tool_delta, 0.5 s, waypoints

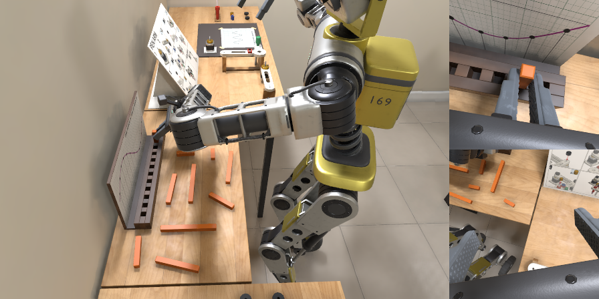R 85 392 1082, -51 82 -27, -47 -1 88, 110. L -224 707 817, -71 70 -3, -4 0 100, 13. Base. Camera 769, 0 69 72, 100 0 0

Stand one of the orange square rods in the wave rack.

R500500500 L493500507500500500488 B500500500
